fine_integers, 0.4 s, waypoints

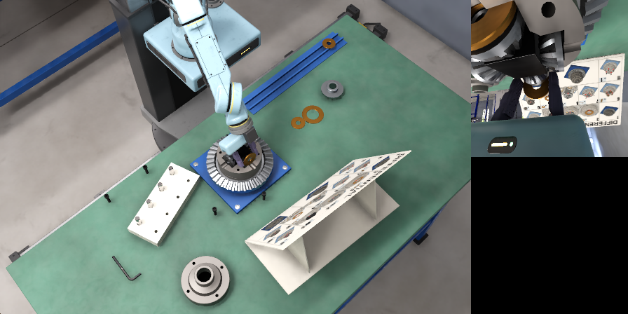R 594 -202 112, 50 0 -87, 0 100 0, 44. Base. Camera 1175 -712 1453, -39 30 -87, 66 75 -4
59450,-20167,11247,-7,26194,-40,4442,0,0,0

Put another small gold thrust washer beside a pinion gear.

59371,-20105,11145,-1,26215,-15,3912,1,1,0
